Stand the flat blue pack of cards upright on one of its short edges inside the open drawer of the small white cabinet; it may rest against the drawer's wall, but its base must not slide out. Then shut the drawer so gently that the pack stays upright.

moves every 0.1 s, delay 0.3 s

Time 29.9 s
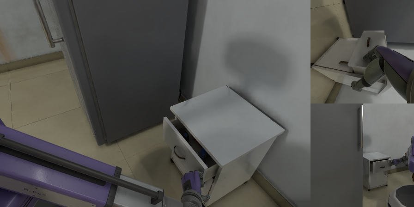C542 R541687341566568532461494592050t515499622i515594621m506536586r491531578l482532570e500641304

R514502508i501496500
R511500506500501499500i501497500
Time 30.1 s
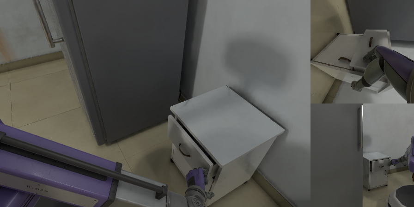C542 R548689345570566528465498594049t515500622i515591621m506536586r491531578l482532570e503642308

R509500505i500497500
R506500504i500497501
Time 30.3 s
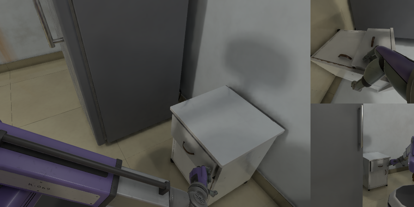C542 R551691347572565525467500595047t515500622i515588622m506536586r491531578l482532570e505643310

R504500502i500496501
R502499501
